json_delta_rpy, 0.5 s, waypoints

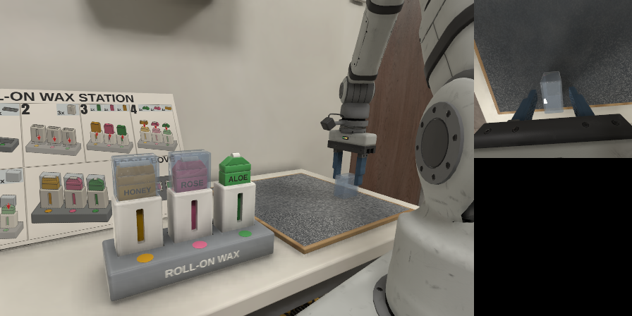R 408 -380 62, 0 0 -100, 99 -11 0, 56. Camera 27 303 261, 76 -61 -21, -62 -78 3

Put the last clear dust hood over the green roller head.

{"arm": {"position": {"x": 0.6, "y": 0.6, "z": -4.2}, "rotation": {"roll": -0.1, "pitch": -0.1, "yaw": 0.0}, "grip": 0.46}}
